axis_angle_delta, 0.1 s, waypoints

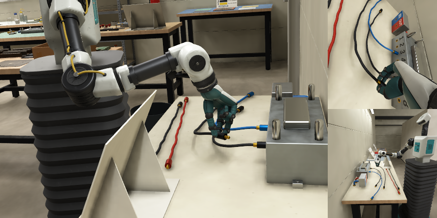R 432 -451 91, -5 -32 -95, 71 65 -26, 11, tips 15 34 124, 24 58 125, 6 61 125, -10 43 56, -22 41 51. Base. Camera 298 -1586 521, -1 96 -29, 100 -2 -9

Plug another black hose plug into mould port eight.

position: 0.9 -4.0 0.0; rotation: -0.49 0.31 0.81 14.5; gripper: 0.0; thumb: 0.3 2.6 -1.0; index: -0.3 -1.2 -0.5; middle: -0.1 -1.1 -0.5; ring: 0.0 0.0 0.0; little: 0.1 0.0 0.0
base: 0.0 0.0 0.0
